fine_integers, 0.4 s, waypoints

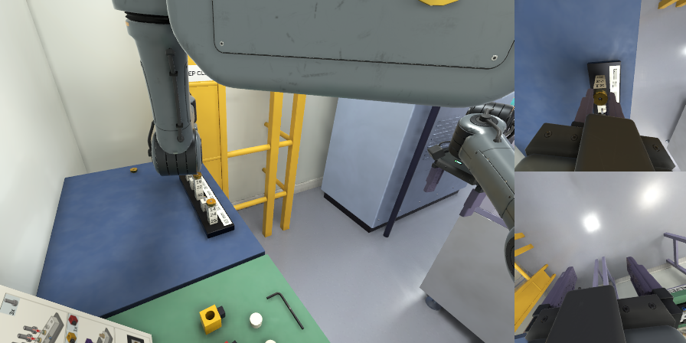R 299 -340 178, 0 0 -100, -87 -50 0, 94. L 413 456 116, 0 0 -100, 46 -89 0, 26. Base. Camera -324 13 538, 84 20 -50, 25 -97 3
29941,-34012,17769,-27193,15708,12,9400,41283,45610,11629,30535,7352,-60,2576,0,0,0

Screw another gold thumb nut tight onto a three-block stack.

30033,-34075,17806,-27194,15707,-2,9400,41583,45456,11626,30759,-6049,89,0,7,17,3
